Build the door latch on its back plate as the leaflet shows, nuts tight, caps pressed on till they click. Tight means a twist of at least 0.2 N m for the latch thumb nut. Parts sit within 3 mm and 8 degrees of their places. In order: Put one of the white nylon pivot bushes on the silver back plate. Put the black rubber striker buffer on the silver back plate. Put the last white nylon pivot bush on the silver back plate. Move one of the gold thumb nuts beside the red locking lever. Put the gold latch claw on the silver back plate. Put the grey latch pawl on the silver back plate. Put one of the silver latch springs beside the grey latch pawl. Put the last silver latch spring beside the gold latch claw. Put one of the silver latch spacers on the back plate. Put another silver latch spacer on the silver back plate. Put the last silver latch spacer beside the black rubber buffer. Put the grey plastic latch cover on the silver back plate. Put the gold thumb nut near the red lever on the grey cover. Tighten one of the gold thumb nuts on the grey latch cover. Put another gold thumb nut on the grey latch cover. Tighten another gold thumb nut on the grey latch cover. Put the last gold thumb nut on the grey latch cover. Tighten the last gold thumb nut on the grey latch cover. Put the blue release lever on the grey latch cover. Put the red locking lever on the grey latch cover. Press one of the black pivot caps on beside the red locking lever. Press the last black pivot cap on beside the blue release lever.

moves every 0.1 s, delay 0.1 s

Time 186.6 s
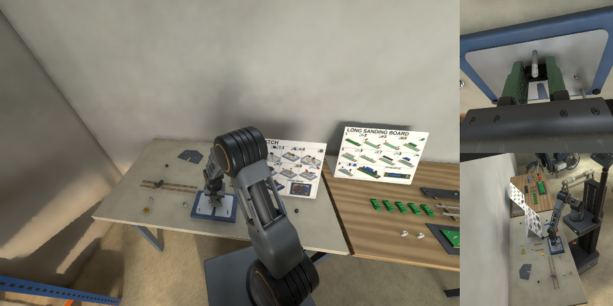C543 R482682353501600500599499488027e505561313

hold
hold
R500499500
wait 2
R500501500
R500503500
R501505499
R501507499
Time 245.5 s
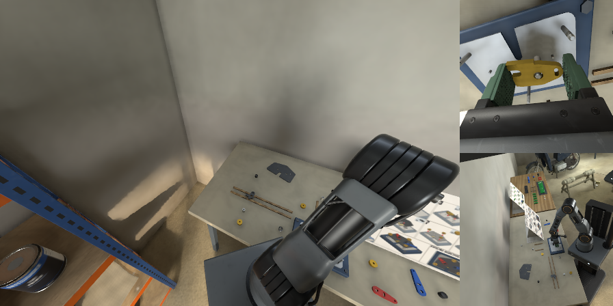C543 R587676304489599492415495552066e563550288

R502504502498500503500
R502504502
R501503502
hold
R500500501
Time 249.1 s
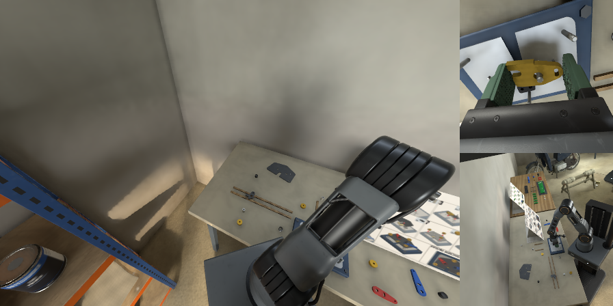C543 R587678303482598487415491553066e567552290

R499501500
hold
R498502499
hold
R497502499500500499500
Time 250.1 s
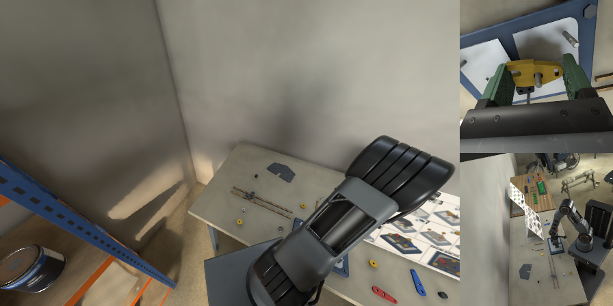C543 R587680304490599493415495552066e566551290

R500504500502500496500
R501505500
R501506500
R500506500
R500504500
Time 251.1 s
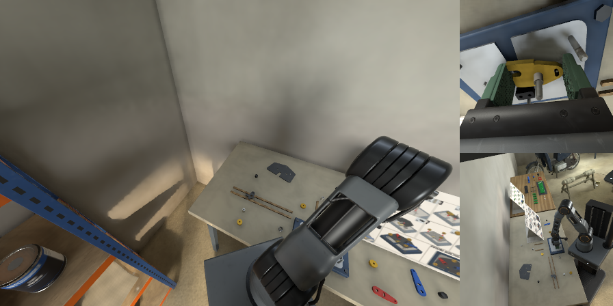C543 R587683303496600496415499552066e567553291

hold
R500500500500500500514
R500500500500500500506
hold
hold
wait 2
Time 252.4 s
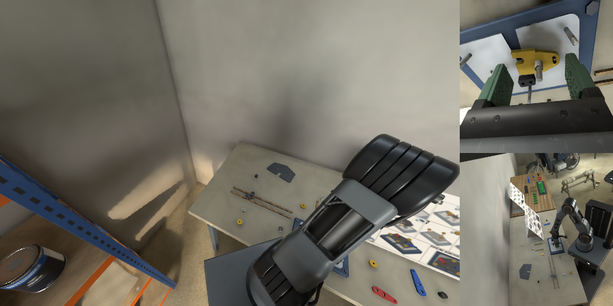C543 R587673304496600496414498551072e558547285

R482485522500477501500
R479494526500468500500
R480498525500464500500
R481500525500462500500
R481500526500462501500
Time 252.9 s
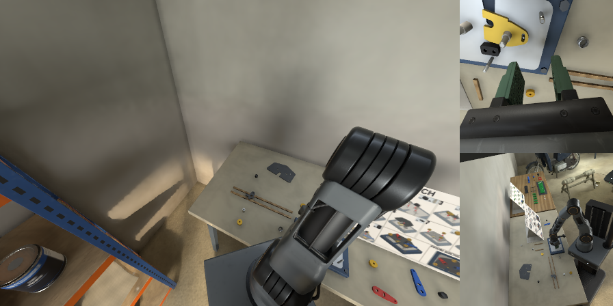C543 R577668317499600494400499495033e550545288

R481501526500462501500
R481503525500462500500
R481505524501461500500
R481505524501461501500
R481505523500462501500
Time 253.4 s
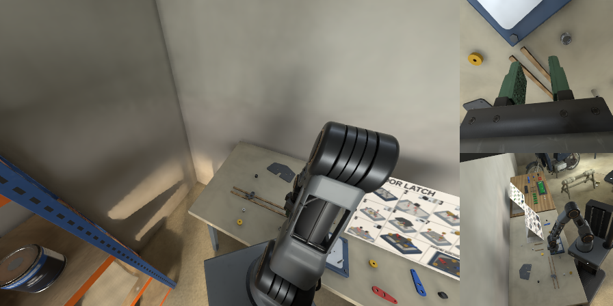C543 R566670330503600495429498429033e546547295

R482505522500462500500
R481506523500462500500
R480507523500462501500
R479507523500463501500
R478507523501463500500
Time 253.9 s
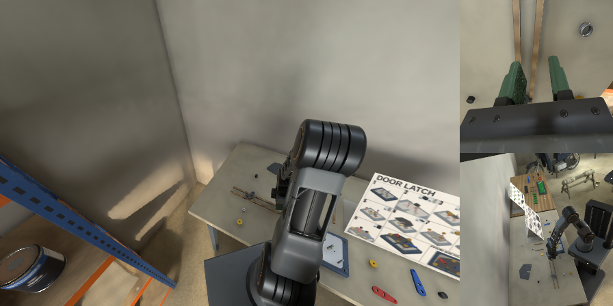C543 R555673343506600497495497400033e542550304

R478507523501462500500
R478506522500462501500
R478506522500463501500
R478506523500463500500
R478506523500463500500
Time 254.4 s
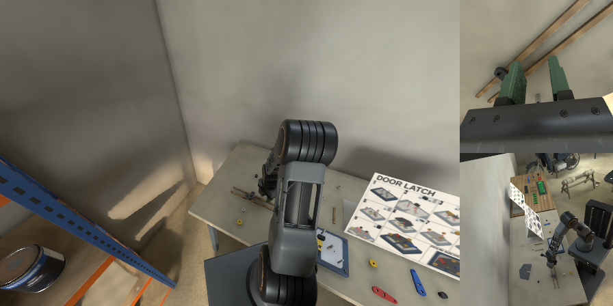C543 R543677356506600502562497422033e536554312

R477508523500464500500
R478511522500474500500
R480513518501488501500
R487512512501496501500
R494508505
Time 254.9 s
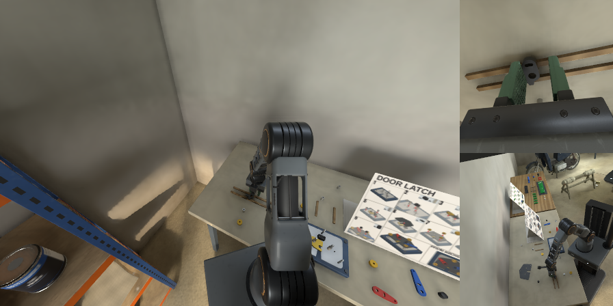C543 R532683366505600504588498452033e531560320

R498504501
hold
hold
hold
R499502501499500501500
R498504501498500502500
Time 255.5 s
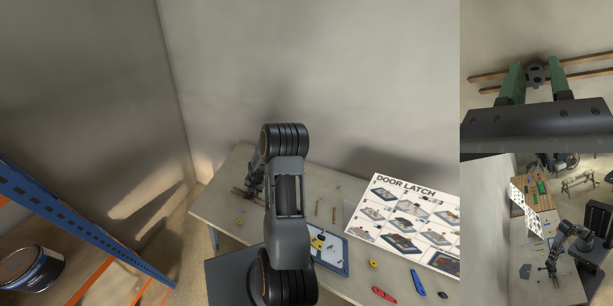C543 R531684366504600504588498452033e530562321

R498505501498500502500
R499505500
R499505500
R500506501
R500505501
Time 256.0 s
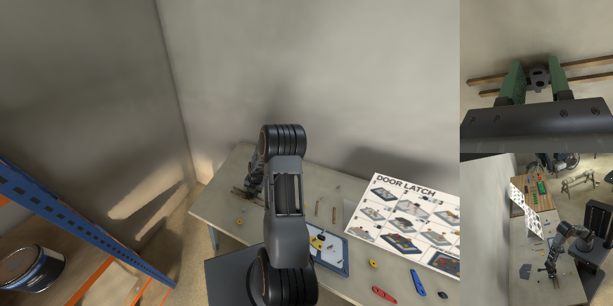C543 R531687367502600502588499452033e531564323

hold
hold
R500500500500500500467
hold
hold
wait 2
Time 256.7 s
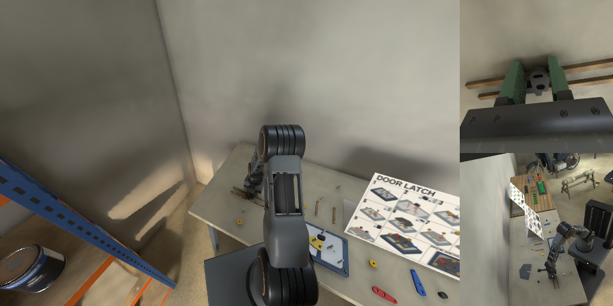C543 R531688367502600502588499452024e531564324

hold
hold
hold
R501489500
R503478498
R511471491500503500500
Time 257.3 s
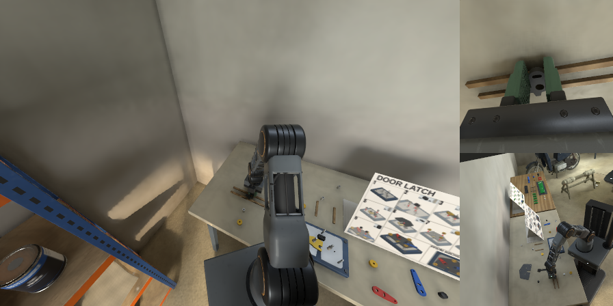C543 R531685367502600502588499452022e531561320

R521470482499508500500
R531477474499516500500
R538486469500524500500
R540490465500527500500
R539491463500528500500
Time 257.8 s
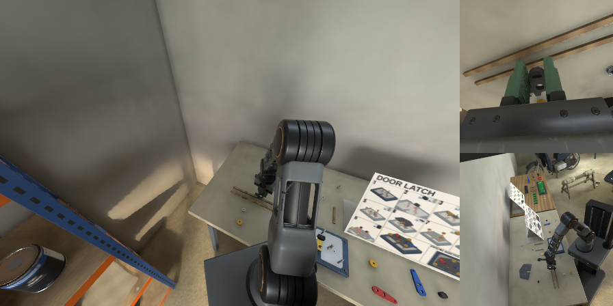C543 R546673354502600501571500429022e539551306

R539492462500528500500
R539494463499528500500
R538497463499528499500
R537499463499528499500
R537499463499527500500
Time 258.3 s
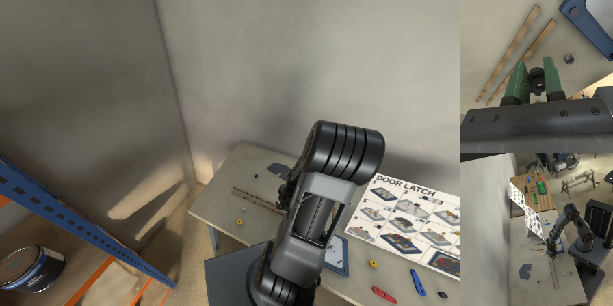C543 R567669333502600500525500403022e547546294

R537499462500527500500
R538501461500528499500
R540501461499528499500
R541500462499527500500
R540498464499524500500
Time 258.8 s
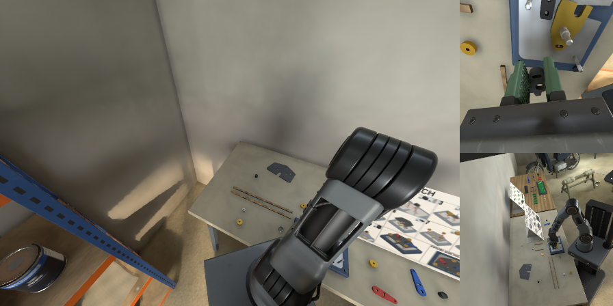C543 R588669312501600499473499404022e556546285

R537499466499517499500
R532501469499509499500
R525503477
R518504485
R510505493
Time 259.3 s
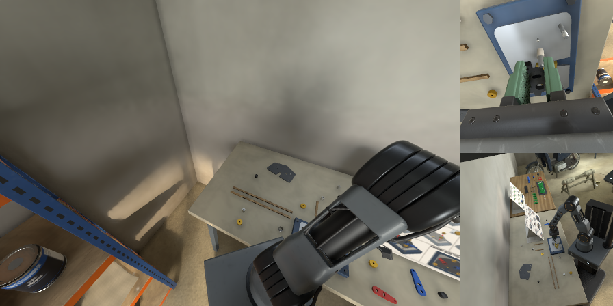C543 R605670297501600498453499412022e564548280

R504505497
R501504499
hold
hold
hold
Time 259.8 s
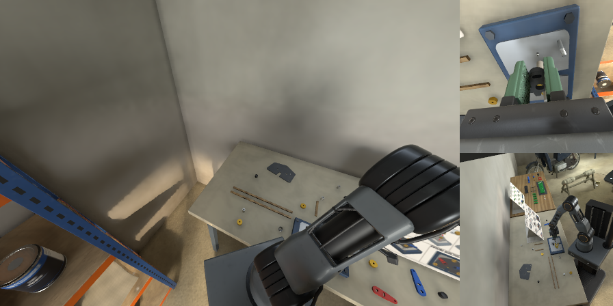C543 R607672295502600498453499412022e566549280

R499501500
R499503500
R500504499501500500500
R500505500503500501500
R500506500504500502500
R501506499503500501500
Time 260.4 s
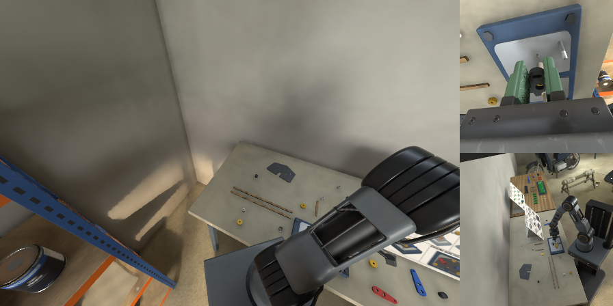C543 R607674295500600502453501412022e568550280

R501506499503500501500
R500506500504500501500
R500505500504500502500
R499505499504500502500
R499505500505500502500
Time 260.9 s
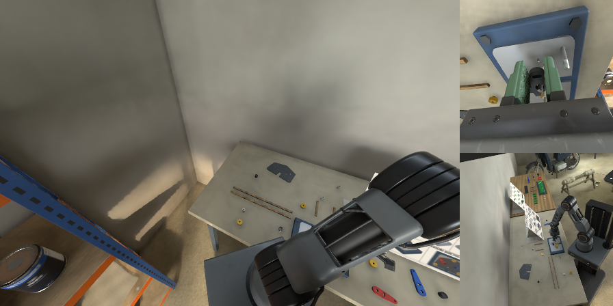C543 R607677295498600508453506412022e572552279

R499505499505500502500
R500505499503500501500
R500504499
R500504499
R500503500
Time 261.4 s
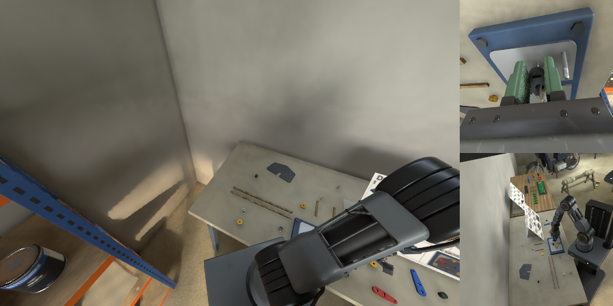C543 R607680295496599513453510412022e574553278

hold
R499503501
R499503502
R499503502
R499503502497500499500
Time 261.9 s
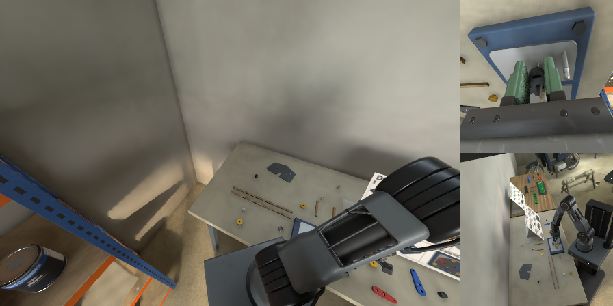C543 R607680295496599513453510412022e575554279

R499501501495500498500
R500500500494500498500
R500501500493500497500
R501503500493500497500
R500504499494500498500
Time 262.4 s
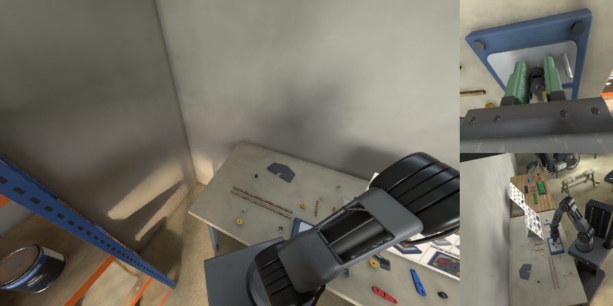C543 R607681295500600501454501411022e574554282

R500504500496500499500
R500504500
R500505500
R500506500
hold
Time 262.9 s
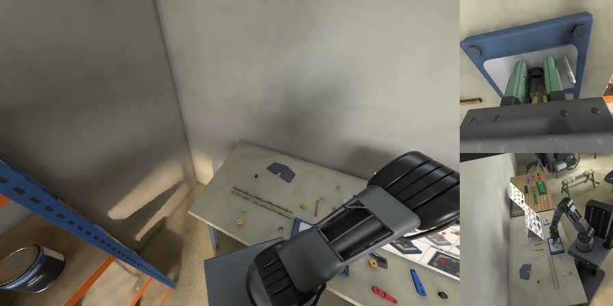C543 R606684295501600498454499411022e576556284

R500500500
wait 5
R500500500500500500515
R501500500500500499508
hold
R500500500500500500500
hold
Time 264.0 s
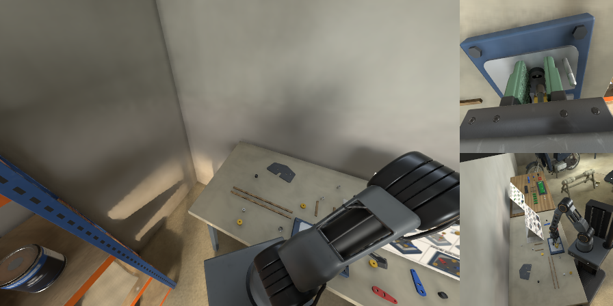C543 R607684295502600498454499411032e576556284

hold
R500499500
R501492500
R501483501
R501476500
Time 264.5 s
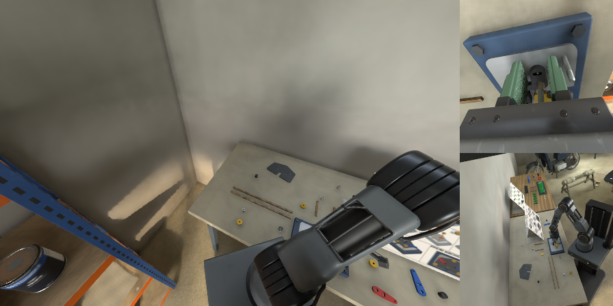C543 R607680295502600498454499411030e573553283

R501473499
R500477499
R500484500500500500505
R500490500
R499493500
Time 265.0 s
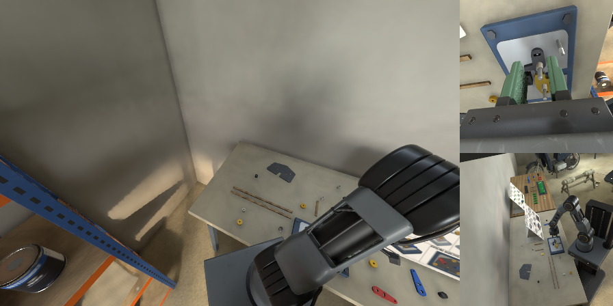C543 R607669295502600498454499411030e564548279

hold
hold
R501500500500500500497
hold
R500500500
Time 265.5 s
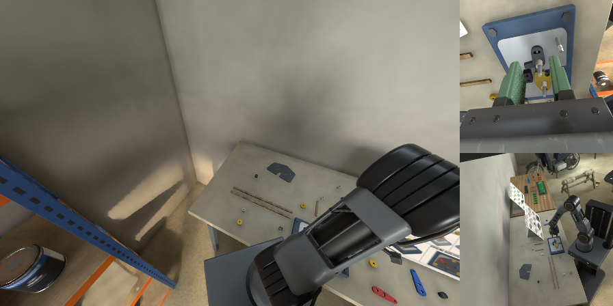C543 R607668295502600498454499411035e563547279

hold
hold
hold
hold
B499500496
B495500486
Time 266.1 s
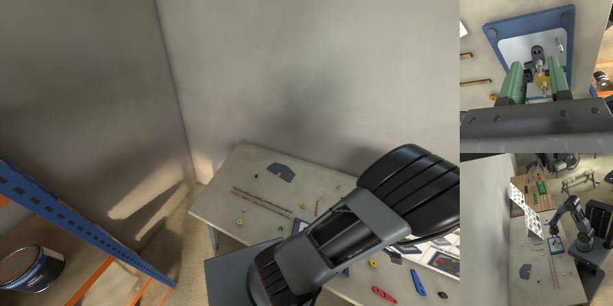C543 R607668295502600498454499411032e563547279

B490500470
B485501455
B481501443
R500500499 B478501436
B477501431
